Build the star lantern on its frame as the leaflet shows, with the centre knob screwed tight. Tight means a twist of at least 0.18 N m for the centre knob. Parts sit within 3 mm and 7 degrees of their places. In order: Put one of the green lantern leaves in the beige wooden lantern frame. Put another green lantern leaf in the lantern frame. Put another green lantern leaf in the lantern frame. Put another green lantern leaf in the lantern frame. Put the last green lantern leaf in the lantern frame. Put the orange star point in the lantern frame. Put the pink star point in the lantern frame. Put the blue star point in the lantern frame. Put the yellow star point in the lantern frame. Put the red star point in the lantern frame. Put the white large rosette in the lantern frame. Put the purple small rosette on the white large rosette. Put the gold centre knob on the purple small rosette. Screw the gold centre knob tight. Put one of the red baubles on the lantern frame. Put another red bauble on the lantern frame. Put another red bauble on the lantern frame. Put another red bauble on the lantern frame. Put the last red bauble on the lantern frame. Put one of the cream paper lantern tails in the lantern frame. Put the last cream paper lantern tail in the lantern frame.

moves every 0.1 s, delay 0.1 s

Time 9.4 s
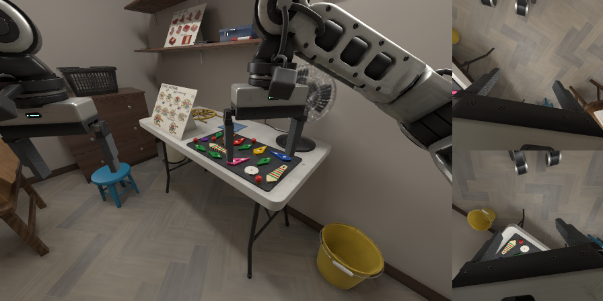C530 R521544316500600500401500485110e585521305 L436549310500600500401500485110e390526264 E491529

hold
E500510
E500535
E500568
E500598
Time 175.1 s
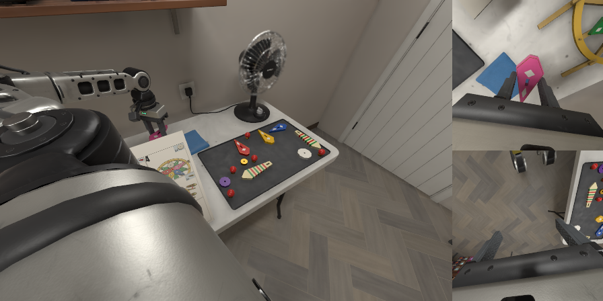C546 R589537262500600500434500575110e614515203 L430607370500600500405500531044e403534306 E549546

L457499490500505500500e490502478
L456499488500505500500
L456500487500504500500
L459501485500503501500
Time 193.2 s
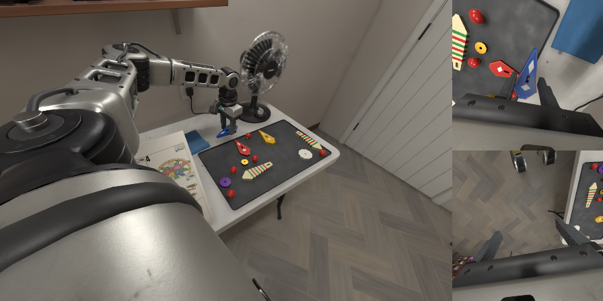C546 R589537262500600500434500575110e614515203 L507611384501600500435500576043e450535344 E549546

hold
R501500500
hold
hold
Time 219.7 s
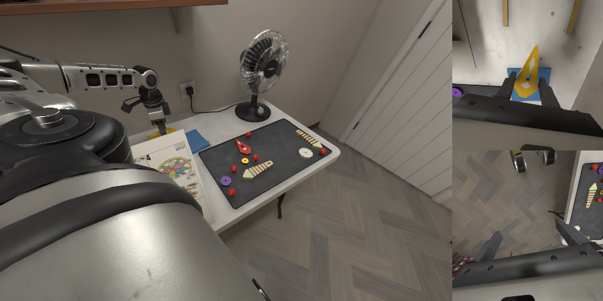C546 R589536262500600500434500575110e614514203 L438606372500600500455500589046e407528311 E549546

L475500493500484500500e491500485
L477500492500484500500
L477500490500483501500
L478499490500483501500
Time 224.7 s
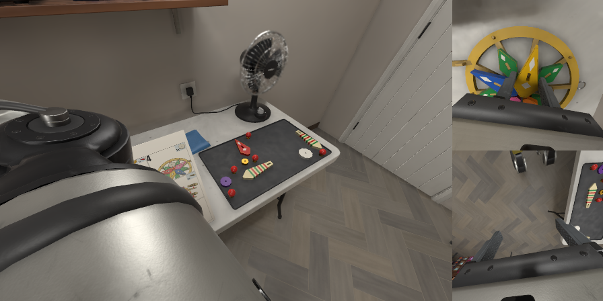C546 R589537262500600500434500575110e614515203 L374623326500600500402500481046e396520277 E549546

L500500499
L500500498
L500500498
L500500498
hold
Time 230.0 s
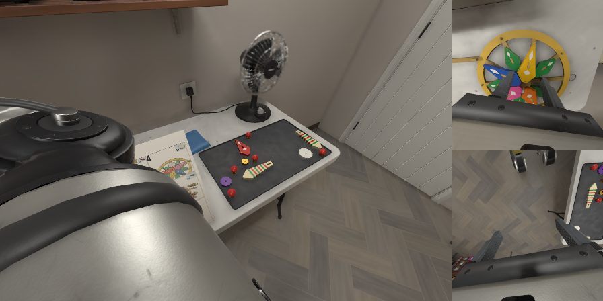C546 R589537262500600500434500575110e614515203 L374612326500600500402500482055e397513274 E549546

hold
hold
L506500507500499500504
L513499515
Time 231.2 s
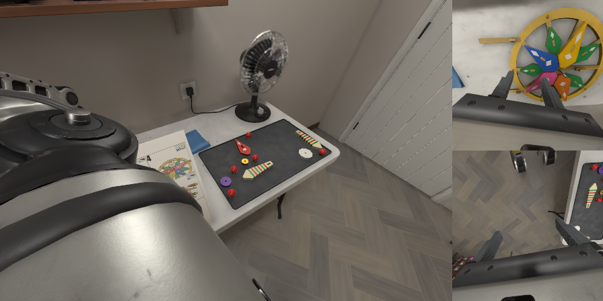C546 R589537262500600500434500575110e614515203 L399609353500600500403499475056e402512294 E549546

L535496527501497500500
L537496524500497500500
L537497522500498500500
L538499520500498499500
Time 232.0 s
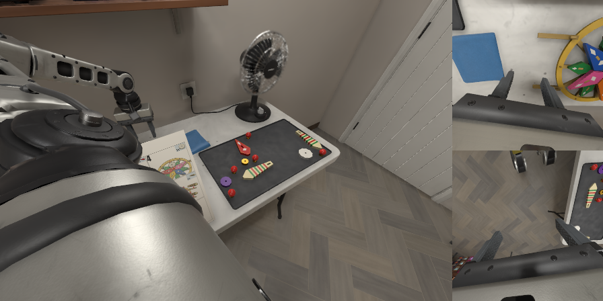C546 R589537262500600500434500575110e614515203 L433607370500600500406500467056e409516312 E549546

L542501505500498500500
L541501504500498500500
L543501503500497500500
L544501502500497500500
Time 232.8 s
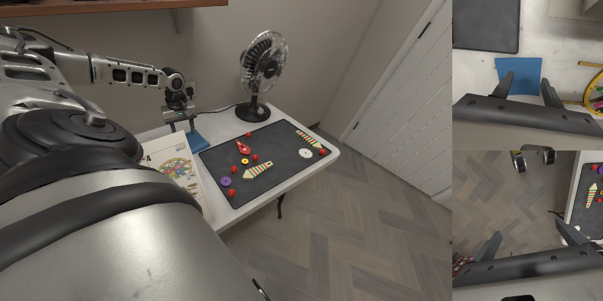C546 R589537262500600500434500575110e614515203 L468607371500600500408500460056e419528327 E549546

L543500500500498500500
L542501499500498500500
L542501498501497500500
L543502497501497500500
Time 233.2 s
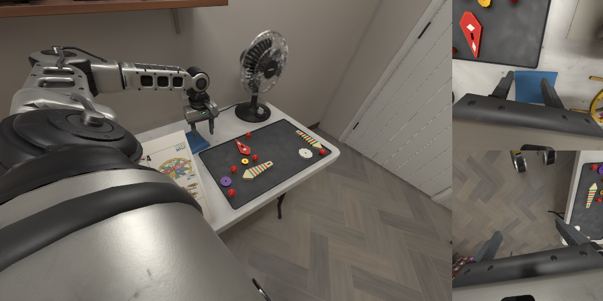C546 R589537262500600500434500575110e614515203 L487607371500600500410499457056e429538334 E549546

L544501497500498500500
L542500496500498500500e531514514
L534500497500498499500
L524500498
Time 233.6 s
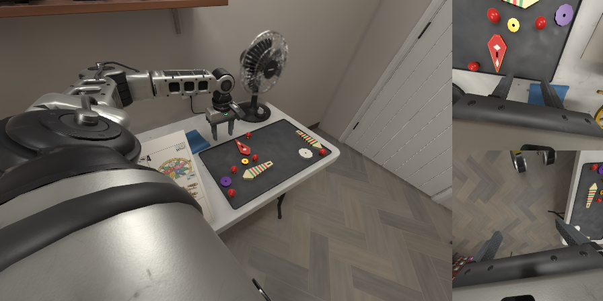C546 R589537262500600500434500575110e614515203 L505607369500600500411500454056e442544340 E549546

L512501499500499500500
hold
L500500500
hold
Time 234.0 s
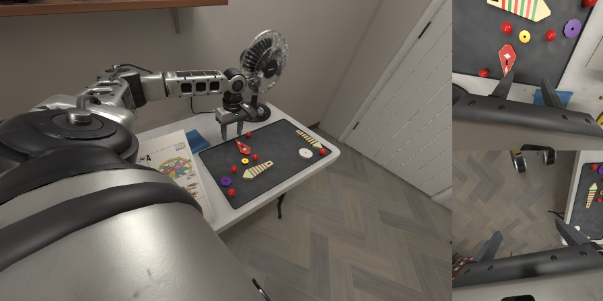C546 R589537262500600500434500575110e614515203 L510607369500600500412500452056e444545340 E549546

hold
Le500495501
Le501490502
Le500488502
Le501488502
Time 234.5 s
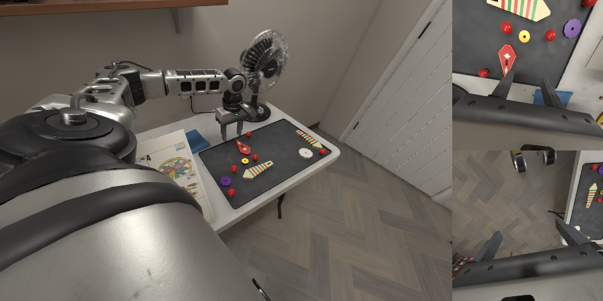C546 R589537262500600500434500575110e614515203 L510607369500600500412500452056e445542341 E549546

Le500489501
Le500489501
Le502489502
Le502489502
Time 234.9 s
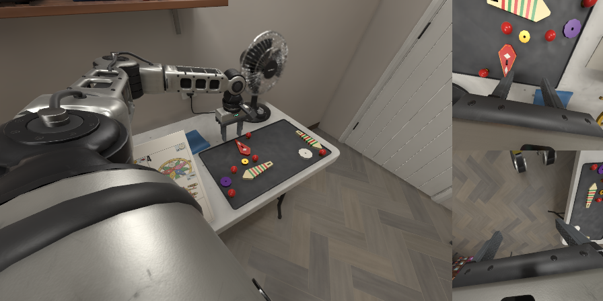C546 R589537262500600500434500575110e614515203 L510607369500600500412500452056e445537342 E549546

Le501489501
hold
Le501494501
hold
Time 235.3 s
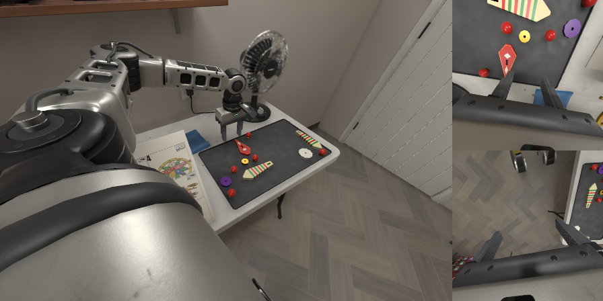C546 R589537262500600500434500575110e614515203 L510608369500600500412500452056e446534342 E549546

hold
hold
L506503504500499500500
L514507508500498500500
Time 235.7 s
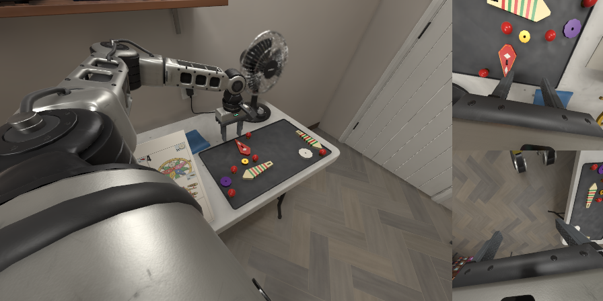C546 R589537262500600500434500575110e614515203 L510608369500600500412500452056e447534343 E549546

L521514512500497500500
L523521514
L522526513500499500500
L518529511
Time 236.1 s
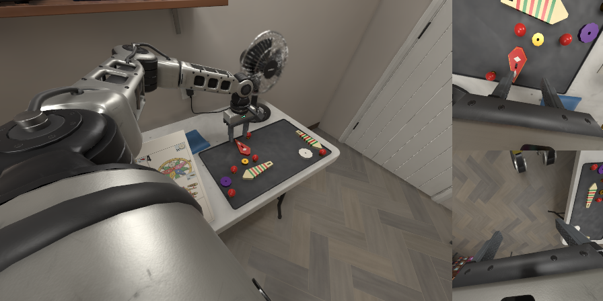C546 R589537262500600500434500575110e614515203 L519615375500600500414499449056e460537345 E549546

L511526507
L504520503
L501511501
hold
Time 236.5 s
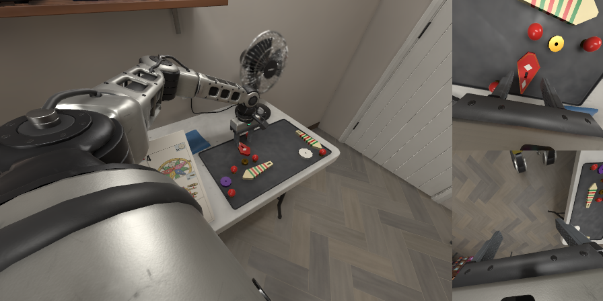C546 R589537262500600500434500575110e614515203 L523625377500600500414499449056e465542345 E549546

L500500500
hold
hold
L500502501
L500505501
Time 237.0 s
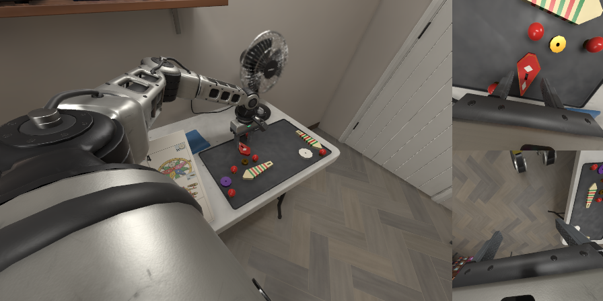C546 R589537262500600500434500575110e614515203 L523626377500600500414500449056e465542345 E549546

L501506501
L501505500
L501505500
L500506500
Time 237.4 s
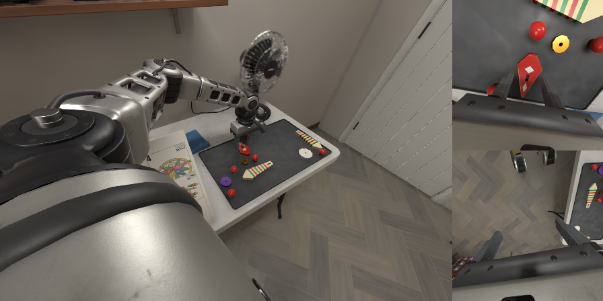C546 R589537262500600500434500575110e614515203 L523628377500600500414500449056e466543345 E549546

L500506499
L500505499
L500505500
L500505500
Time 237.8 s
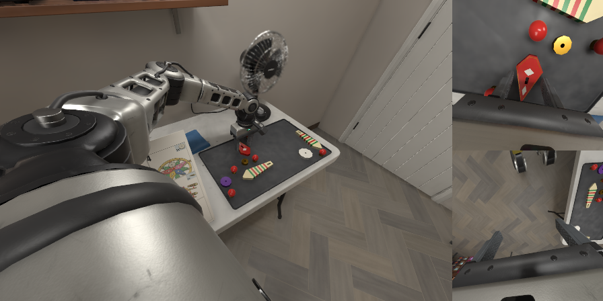C546 R589537262500600500434500575110e614515203 L523630377500600500414500449056e467544345 E549546

L500504499
hold
hold
hold
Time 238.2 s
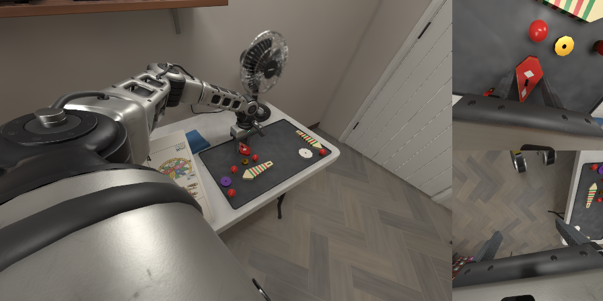C546 R589537262500600500434500575110e614515203 L523632377500600500414500449056e467545345 E549546

L500500500500499500460
L500500500500499500460
L500500500500500500460
L500500500500500500490
L500500500500500500490
L500500500500500500490
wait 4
L500490500e498492501
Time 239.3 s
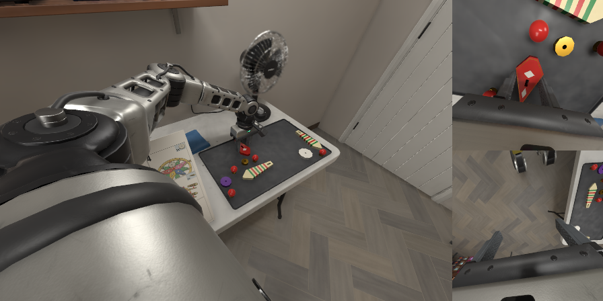C546 R589537262500600500434500575110e614515203 L523632377500600500414500449046e467545345 E549546

L499480500
L495469500500499500500
L490463500500498500500
L477468501500494500500
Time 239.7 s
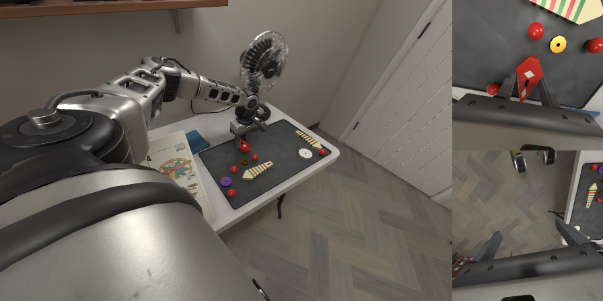C546 R589537262500600500434500575110e614515202 L521620377500600500415500447046e461539345 E549546

L465479501500491500500
L458487500499489500500
L456490499499489500500
L455492497500488500500
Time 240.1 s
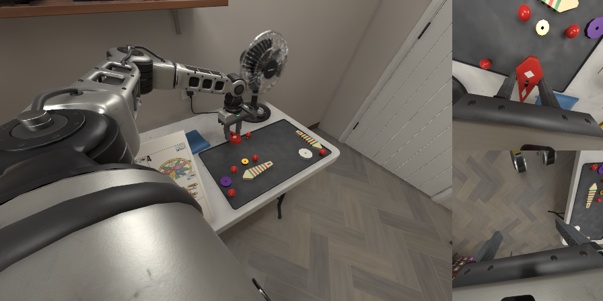C546 R589537262500600500434500575110e614515202 L504612377500600500424500435046e445536342 E549546

L454494496500488500500
L454495498500488500500
L454495499499489501500
L455495498499488501500
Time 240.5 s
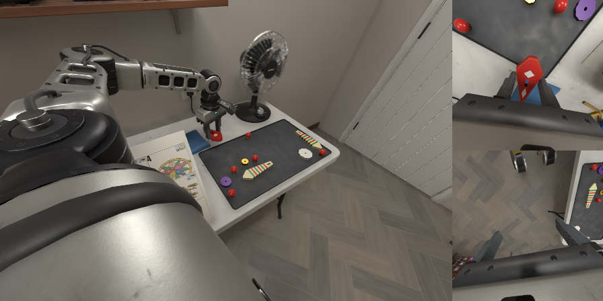C546 R589537262500600500434500575110e614515202 L484610376500600500437500422046e429534334 E549546

L455496496500488500500
L454497495500488500500
L455498495500488500500e474500475
Re500502501 L457499495500488500500e477502476
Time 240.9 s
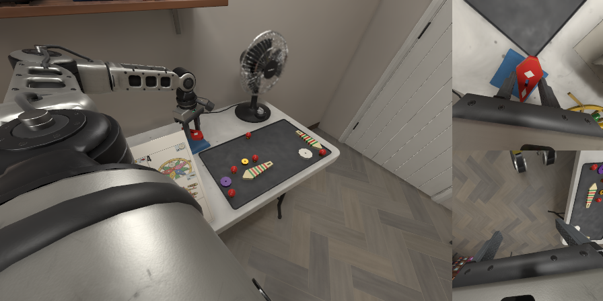C546 R589537262500600500434500575110e614515203 L466608375500600500451500413046e416533324 E549546

L457499495500488500500e479502476
L457498495500488500500
L456499494499488501500
L457499492500487501500
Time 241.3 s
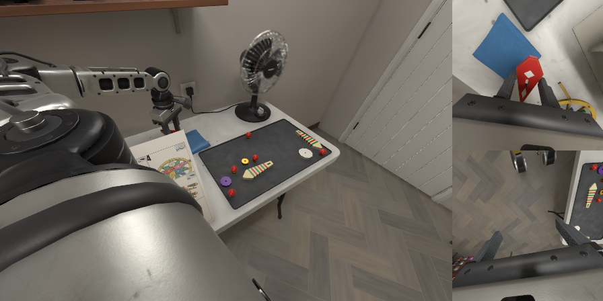C546 R589537262500600500434500575110e614515203 L445607372500600500469500405046e408532313 E549546

L458500490500486500500
L459500486500485500500e485500473
L459500483500485500500e485501471
L459499482500485500500e488500471
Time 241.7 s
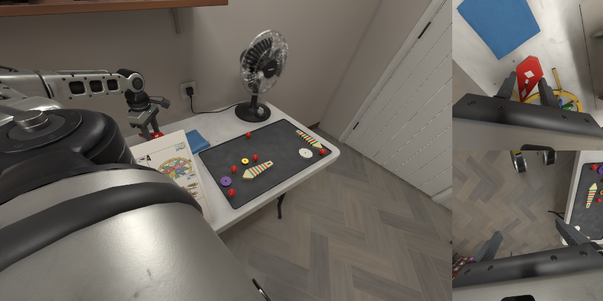C546 R589537262500600500434500575110e614515203 L427607366500600500491500400046e401532301 E549546

L459499483500485500500e489498473
L460500482500485500500e492498475
L461501481500485500500e493498475
L459502480499485501500e494500476
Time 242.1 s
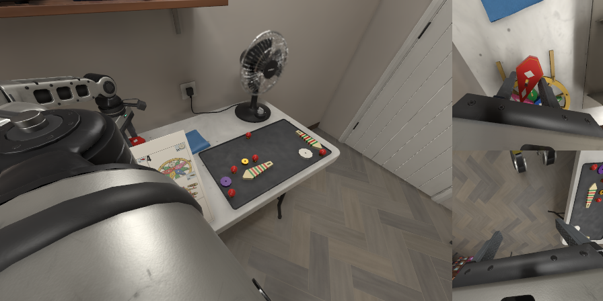C546 R589537262500600500434500575110e614515203 L411607359500600500511500401046e397531290 E549546

L458501481499486501500
L459501480500487500500
L461500479500488500500
L462499478500489500500
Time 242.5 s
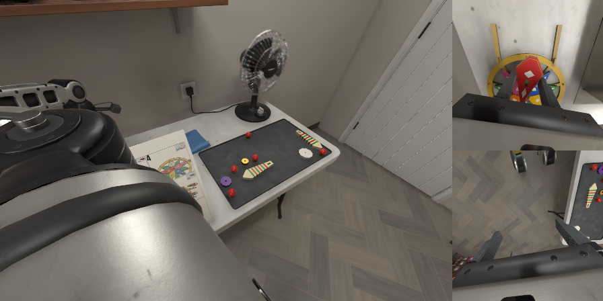C546 R589537262500600500434500575110e614515203 L393607350500600500532500405046e396531281 E549546

L461500478500490501500
L460501479500492501500
L460502481500494500500
L460504482500496500500
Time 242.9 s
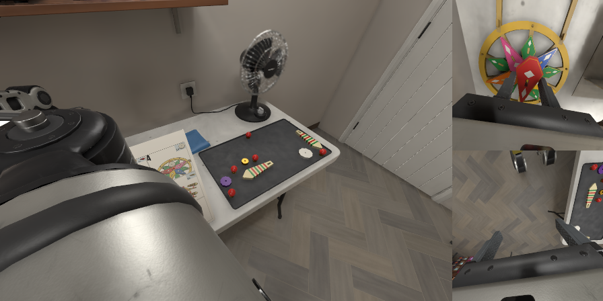C546 R589537262500600500434500575110e614515203 L374608340500600500546500411046e395531275 E549546

L462507482500497500500
L468517485
L476527489
L487528495
